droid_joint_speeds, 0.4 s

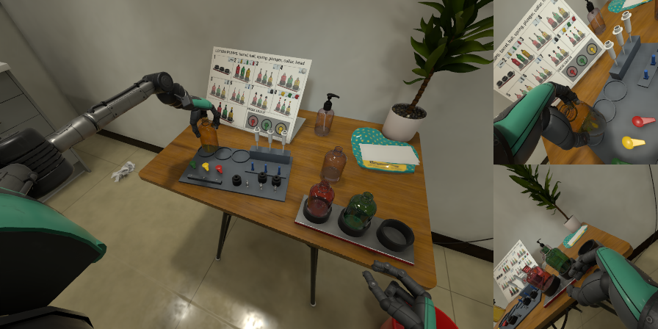R joints -23 43 -29 120 82 25 25, 376 -100 818, 53 84 -14, 84 -54 0, 15, tips 15 32 124, 23 61 125, 6 62 125, -10 40 66, -22 39 60. L joints 57 61 -47 67 86 -54 -25, 601 456 871, 0 0 -100, -95 32 0, 53, tips 15 -11 124, 24 -79 125, 6 -78 125, -10 -40 59, -21 -40 54. Torso joints 249. Base. Head 27 39. Camera 128 39 1304, 61 35 -71, 45 -89 -5

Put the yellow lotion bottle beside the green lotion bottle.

[0.00, 0.00, 0.00, 0.00, -0.01, 0.00, 0.00, 0.84, 0.000, 0.000, 0.000, 0.000, 0.000, 0.000, 0.000, 0.000, 0.000, 0.000, 0.000, 0.000, 0.000, 0.000, 0.000, 0.00, 0.09, -0.13, 0.74, -0.36, -0.01, 0.77, 0.60, 0.000, 0.000, 0.000, 0.000, 0.000, 0.000, 0.000, 0.000, 0.000, 0.000, -0.002, -0.007, -0.001, -0.005, -0.009, 0.001, 0.000, 0.000, 0.000, 0.00, 0.00]
